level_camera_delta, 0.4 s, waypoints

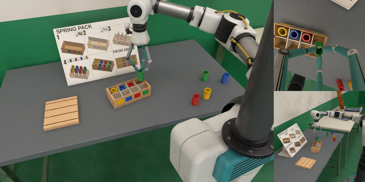R 0 580 801, 0 100 -1, 98 0 21, 18, tips 0 -15 198, 14 8 198, -14 8 198. Base. Camera 713, -2 67 74, 100 3 0

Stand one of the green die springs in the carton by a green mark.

R488505506501499501485t500509497i487493495m513493495 B500500500
